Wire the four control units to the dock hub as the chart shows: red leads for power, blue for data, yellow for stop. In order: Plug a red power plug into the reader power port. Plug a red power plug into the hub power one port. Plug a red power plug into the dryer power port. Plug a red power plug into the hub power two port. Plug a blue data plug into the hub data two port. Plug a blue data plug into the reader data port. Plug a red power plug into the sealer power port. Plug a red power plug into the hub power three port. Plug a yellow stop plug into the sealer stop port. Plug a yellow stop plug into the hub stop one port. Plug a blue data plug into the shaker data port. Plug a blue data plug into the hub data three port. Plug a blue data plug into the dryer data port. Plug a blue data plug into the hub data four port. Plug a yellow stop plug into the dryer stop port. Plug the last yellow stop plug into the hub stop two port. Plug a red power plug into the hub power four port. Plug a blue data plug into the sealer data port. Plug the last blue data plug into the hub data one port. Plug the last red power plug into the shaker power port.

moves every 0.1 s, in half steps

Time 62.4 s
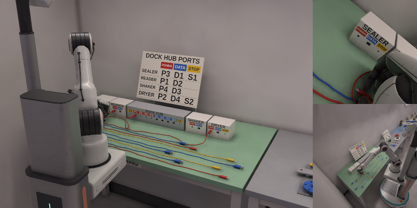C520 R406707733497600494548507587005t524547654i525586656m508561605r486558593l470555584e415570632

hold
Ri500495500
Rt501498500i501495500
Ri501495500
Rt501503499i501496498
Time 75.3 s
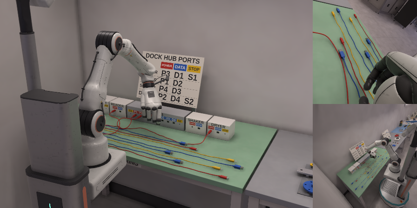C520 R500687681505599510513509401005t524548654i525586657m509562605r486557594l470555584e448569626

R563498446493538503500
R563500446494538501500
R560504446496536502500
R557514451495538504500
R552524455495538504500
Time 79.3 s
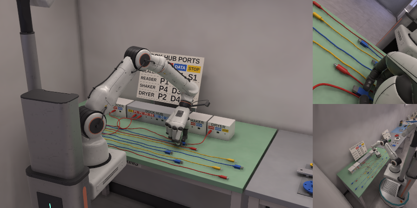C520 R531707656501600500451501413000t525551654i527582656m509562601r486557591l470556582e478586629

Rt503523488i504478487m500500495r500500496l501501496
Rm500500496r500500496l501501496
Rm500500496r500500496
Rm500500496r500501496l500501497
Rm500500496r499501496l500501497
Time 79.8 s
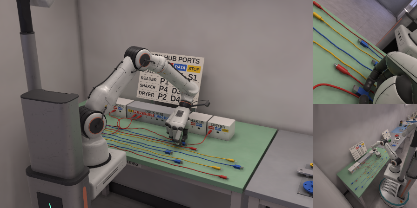C520 R531707655501600500451501413000t525551654i526582656m509562594r487557585l470557576e478586629

Rm500500496r499501496l500501497
R498496499m500501496r499501497l500501497
R498494499
R497486501500496500500m500501498r500502498l500501499
R496476502498492499500
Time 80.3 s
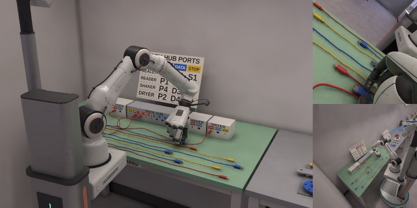C520 R531706656501600500452501412001t525551654i526582656m509563590r486559581l469559573e477586629

R492464504499486497500
R487458508498478496500r499502499
R483452510496470495500
R482450512497466493500
R481450514497464493500
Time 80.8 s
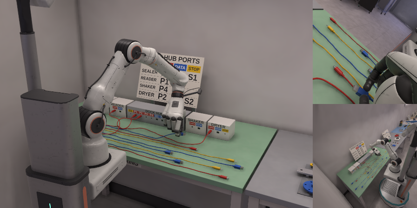C520 R527693659505600500476501403001t525551654i526582656m509564589r485561580l469559572e468578627

R478452514497464493500
R473460518499464494500
R467472524499464494500
R461482529500464493500
R455492535500464493500
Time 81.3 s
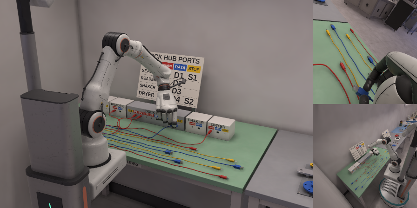C520 R519685665511599502511501401001t525551654i526582656m509564589r485561580l469559572e455569623

R452496535500464493500
R451498537500464493500
R452498535502464494500
R452500535503462495500
R455502535503462495500
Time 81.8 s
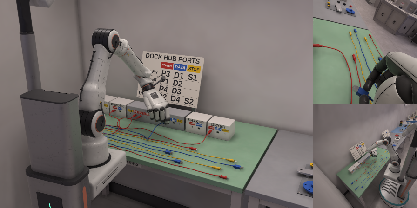C520 R508685675516599507541500409001t525551654i526582656m509564589r485561580l469559572e444565621

R457506531503464495500
R462512528505464496500
R468518522506464494500
R472522520506464494500
R473524518507464497500
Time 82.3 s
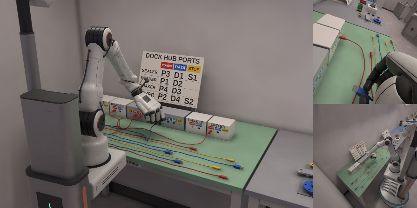C520 R497690684517597517572499431001t525551654i526582656m509564589r485561580l469559572e438562618

R476524518507464497500
R479522513507468497500
R483518510504476498500
R488512507503482499500
R493506503503490499500
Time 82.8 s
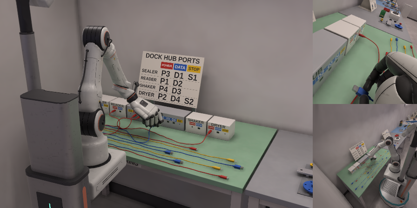C520 R493696688514596524587500450001t525551654i526582656m509564589r485561580l469559572e435561616

hold
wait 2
R501500498
R502500501499500502500
R504500508495500504500
R510502517491500506500
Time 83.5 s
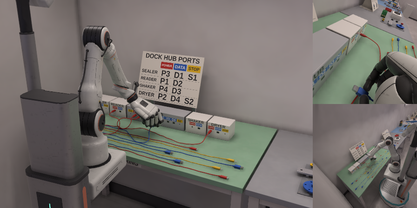C520 R493696689513596523587500451001t525551654i526582656m509564589r485561580l469559572e435561616

R520506531483498510500
R527508542477498516500
R528508548477498516500
R526508544479498513500
R520504535487498508500
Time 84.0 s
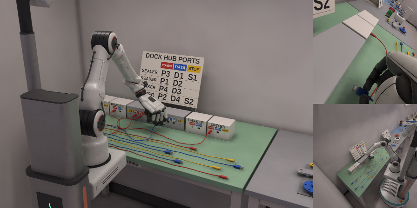C520 R498698698502600506587501452001t525551654i526582656m509564589r485561580l469559572e442569630

R515500524
R510498517
R510498514
R510498514
R508498513
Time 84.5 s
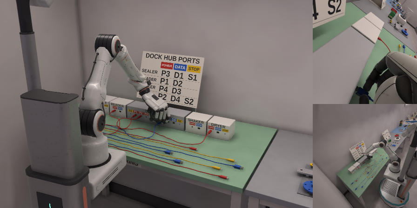C520 R502698704499600502588502452001t525551654i526582656m509564589r485561580l469559572e444573635

R507498512
R507498512500502500500
R505498513501504498500
R506498516503506499500
R506498516502506501500
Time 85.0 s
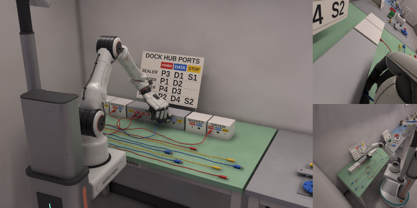C520 R503699707499600502586502449001t524551654i525583656m509564589r485561580l469559572e445575638

R508496517
R508498517501502498500
R506498516501502498500
hold
hold
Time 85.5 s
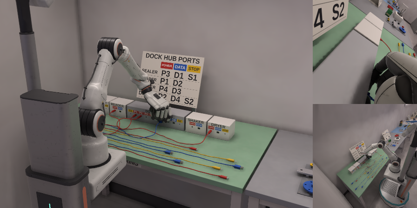C520 R504699709500600502584502446000t521552654i525583657m509564589r485561580l469559572e446577639

R501498503t508523488i505477486
R500498500
R498498496
R496500495
hold
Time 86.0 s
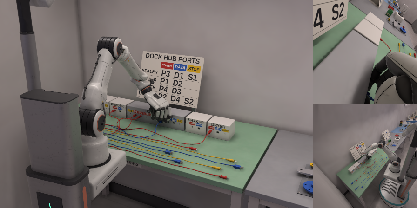C520 R504699709500600503585502447000t522551654i525583657m509564589r485561580l469559572e446576639

hold
Rt505518491i504482490
Rt502506497i501494497
Rt499499500i499500500
Rt499498500i499501500
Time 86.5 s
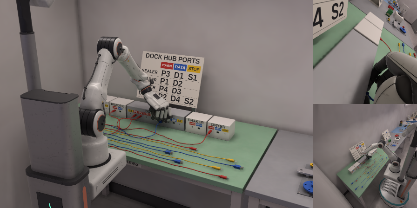C520 R504699709500600503585502447001t523551654i526583657m509564589r485561580l469559572e446576639

R499498497t500498500i499502500
Rt500497500i499502500
Rt500496500i499503500
Rt500498500
Rt501499500m500499504r500499502l500499502
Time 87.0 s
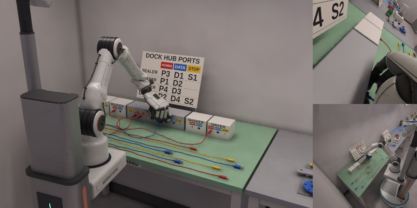C520 R504699709500600503585502447007t522547654i525587657m509564589r485561580l469559572e446576639

Rm500499508r501499505l499499504
Rt501499501m500499508r501498505l500497507
R499498494t501500501m500500509r501498509l500499504
R495498489m500500503r500498507l502497505
R490496483t501500500m500500503r499499507l502498504
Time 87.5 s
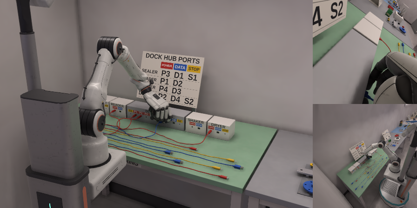C520 R503699708500600503585502447008t524546655i525588657m509562601r487558590l469556580e445576638

R487492477m500500503r499500503l502499504
R482482469r500500502
R475472462m500500503l500501502
R465462462499496502500m500500502
R456458465497492501500l500500501
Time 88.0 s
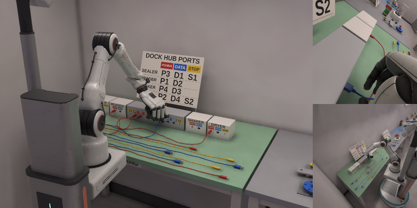C520 R498694701500600503585502447008t524546655i525588657m509562604r486557594l470555584e441569630

R442464483497482501500
R428476502499474502500
R419490520499468502500
R413496528498464499500
R414498531500462500500
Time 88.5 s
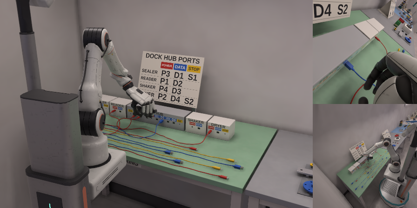C520 R477688701500600502596501471008t524546655i525588657m509562605r486557594l470555585e433563622

R413496533499462502500
R411496532499462502500
R413496533501460503500
R414496531501460503500
R415496530502462501500
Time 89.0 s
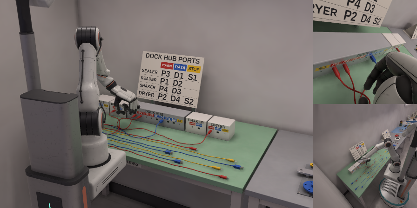C520 R453687711500600500600500507008t524546655i525588657m509562605r486557594l470555585e425562619

R414496531502462501500
R413496533501460503500
R413496533501460503500
R413496533501462503500
R413496533501462503500
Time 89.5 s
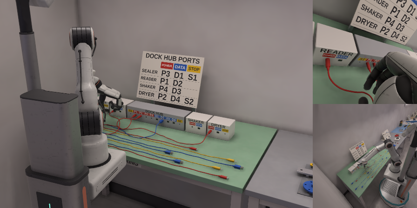C520 R429687720500600500591500542008t524546655i525588657m509562605r486557594l470555585e419562619

R413498533502460504500
R414498531503460502500
R416498532502462501500
R419502530501462503500
R422506530501462503500
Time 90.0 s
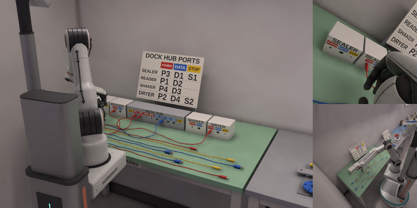C520 R406687729501600500569500572008t524546655i525588657m509562605r486557594l470555585e414564621

R433510525501464503500
R445512521502468504500
R461508515502476504500
R477506509503486502500
R491502503502494501500
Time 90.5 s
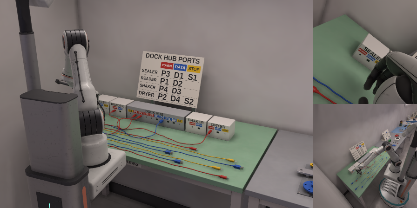C520 R392690734501600500549500587008t524546655i525588657m509562605r486557594l470555585e411566624

hold
hold
hold
hold
hold
R503498499
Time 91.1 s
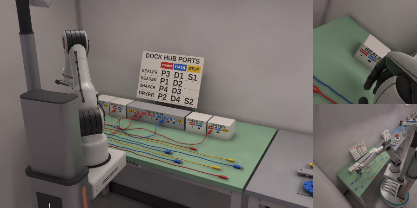C520 R392690734500600500549500587008t524546655i525588657m509562605r486557594l470555585e411566624

hold
hold
R502498497
hold
B500501500
B501508500
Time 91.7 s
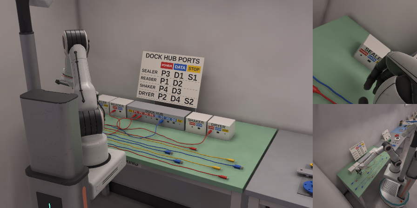C520 R392690734500600500549500587008t524546655i525588657m509562605r486557594l470555585e411566624

B503522500
B505538500
B507549501
B508555501
B508555500
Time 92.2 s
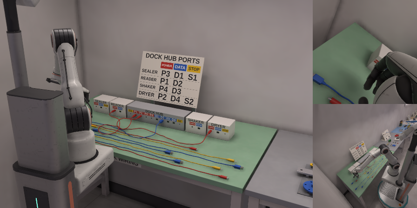C520 R373690744500600500548500588008t524546655i525588657m509562605r486557594l470555585e393566634

B507549500
B506540500
B504526500
B501512500
hold
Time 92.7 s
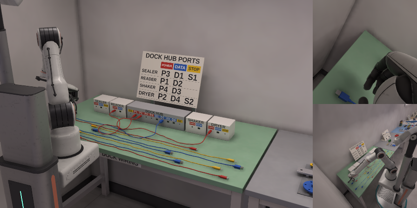C520 R357690754501600500548500588008t524546655i525588657m509562605r486557594l470555585e377566643

hold
hold
hold
hold
hold
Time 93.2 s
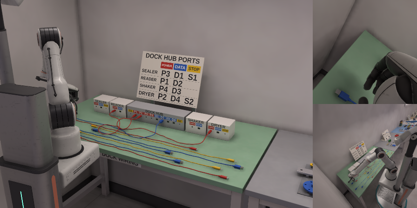C520 R358690753500600500548500587008t524546655i525588657m509562605r486557594l470555585e377566643

R498504499
R497510501
R493520503
R489530505
R487538505
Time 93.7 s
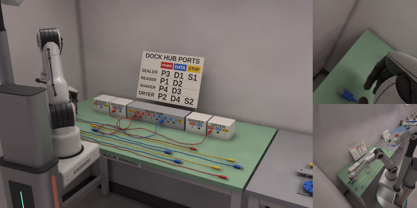C520 R356694754500600500548500588008t524546655i525588657m509562605r486557594l470555585e375568646

R486540507
R489538505
R493534503502502501500
R496524502
R497518501
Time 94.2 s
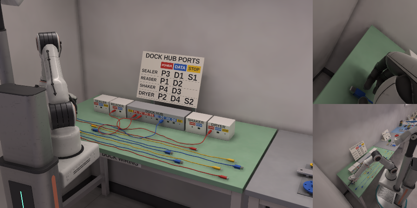C520 R353705756500600500549500587008t524546655i525588657m509562605r486557594l470555585e372573652

R498510499
R499506497
hold
hold
hold
Rt500505500i501494500
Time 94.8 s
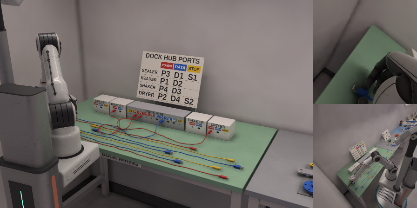C520 R353707756500600500549500587008t524546655i525588657m509562605r486557594l470555585e371574653

hold
Ri501494499
Rt500502498i500496497
Rt501511494i502487493m500500497r500500497l501501497
Rt503520489i504480488m500500495r500500496l501501496
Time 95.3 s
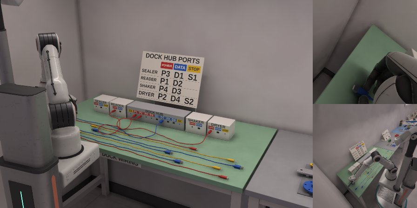C520 R353707756500600500549500587001t524550654i526582656m509562604r486557593l470556584e371574653

Rt503522488i504478487r500500496
Rt503523488i505477487m500500495r500500496l501501496
Rm500500496r500500496
Ri503477486m500500496r500501496l500501497
Rm500500496r500501496l500500497
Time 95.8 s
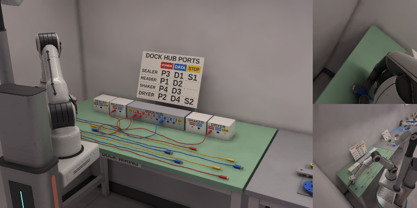C520 R353707756500600500549500587000t524551654i526582657m509562596r486557586l470557578e371574653

R502496497m500500496r500501496l500501497
R502492497m500500496r499501496l500501497
R504482498500502500500m500501496r499501497l500501497
R507470497500508500500
R512456493502516501500m500502498r500502498l500501498
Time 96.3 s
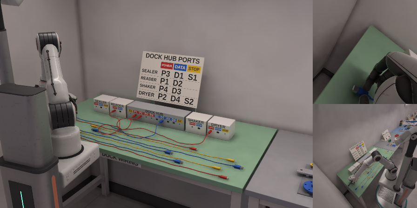C520 R353704756500600500550500586000t524551654i526582657m509563590r486559581l469559573e372572652

R518444491502524504500
R526436486502530504500
R533436483502534504500
R542444480503538502500
R554460476502538501500
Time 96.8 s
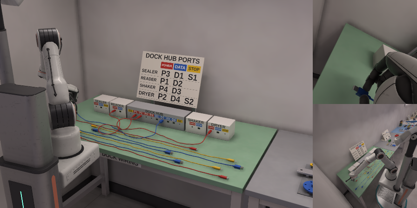C520 R359689753496600504571500570001t524551654i526582657m509564589r486560579l469560572e376567644

R565476471502538501500
R576490466503538502500
R581496463503538502500
R583500462503538502500
R582500464504538501500
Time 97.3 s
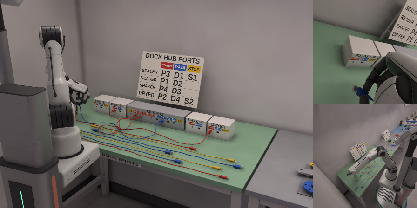C520 R378685746495599509591500541001t524551654i526582657m509564589r486560579l469560572e381563640

R583500462503538499500
R583498462503538499500
R587500460503538499500
R590502459506536499500
R591504458507534497500
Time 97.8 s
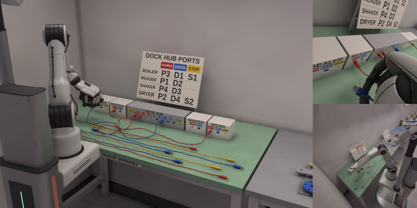C520 R401685736498599515600501508001t524551654i526582657m509564589r486560579l469560572e387561637

R591512458507534497500
R582522461506534499500
R568534466504532498500
R557538473505530496500
R542534480503524495500
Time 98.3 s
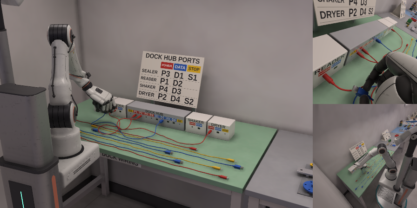C520 R424692726504598521597501475001t524551654i526582657m509564589r486560579l469560572e391562639

R528524487502516497500
R516514491501510498500
hold
hold
hold
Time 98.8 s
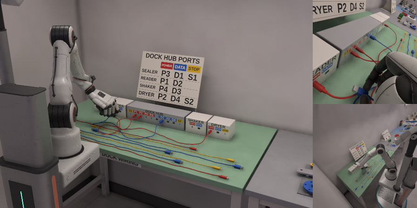C520 R428696725507597521594501467001t524551654i526582657m509564589r486560579l469560572e392564642

hold
R504500505496504499500
R508500513492508502500
R514504526484514506500
R520506535479518510500
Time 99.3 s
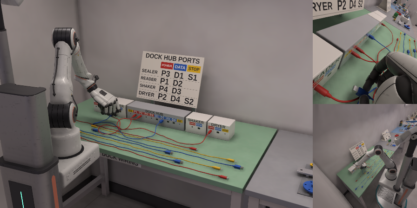C520 R429696728506599512591500459001t524551654i526582657m509564589r486560579l469560572e393567648

R522508539477520513500
R522508539477520513500
R521506536483516510500
R519504529490510508500t505523488r499501500
R514500522496504502500
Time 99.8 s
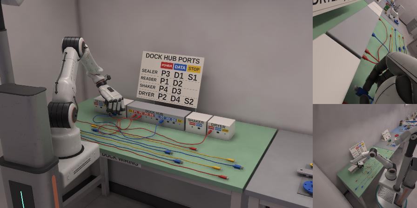C520 R434698737497600495584500446001t524551654i526582657m509564589r486561580l469560572e398580665

R512500518500502500500
R512500515
R510498514
R508498513
R508498513
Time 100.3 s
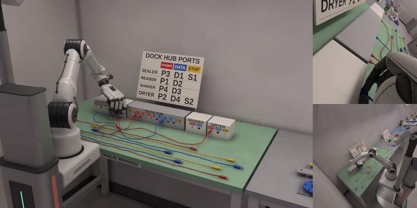C520 R437699742497600495584500446001t525550654i526582657m509564589r485561580l469560572e399584668

R508498513
R509498516503502499500
R511498519504504501500
R513498523504504501500t504523487
R515498524504504501500
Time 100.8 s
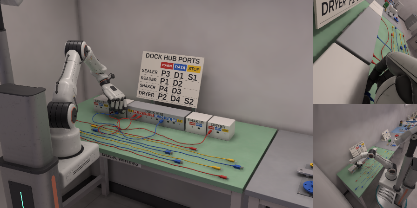C520 R437699743496600497582501443001t522551654i525582657m509564589r485561580l469560572e400586670

R515498524
R512498522502500501500
R511498519502500501500
hold
hold
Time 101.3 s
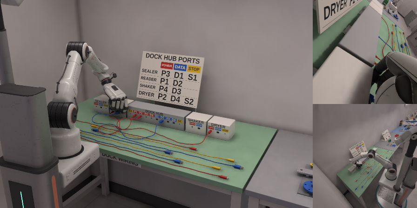C520 R438699746495600499580503440001t520551654i525583658m509564589r485561580l469560572e401587671

hold
hold
R504498508
R503498507
R500498500
R496498492
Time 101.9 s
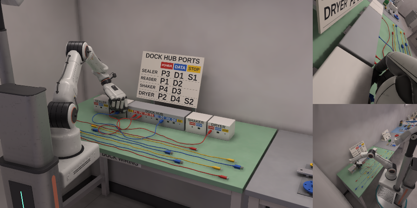C520 R438698746495600499581503441001t521551654i526582657m509564589r485561580l469560572e401587670

R491500484500500500500
R487500477
R483498472501498498500
R481496468503494495500
R481492461508488491500
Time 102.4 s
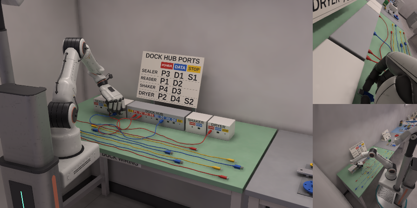C520 R434699740498600501582503443001t521551654i526582657m509564589r485561580l469560572e399581666

R480490455512482489500
R479490449515478488500
R477490448518476488500
R477490451517478490500
R482490459514482490500
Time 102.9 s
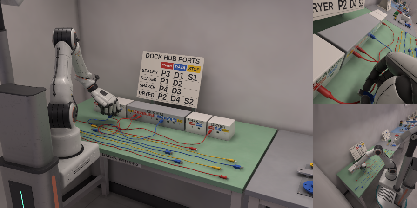C520 R429696728506598517592501462001t521551654i526582657m509564589r485561580l469560572e393567648

R488494471509488494500
R492496480507492497500
R497498491
hold
hold
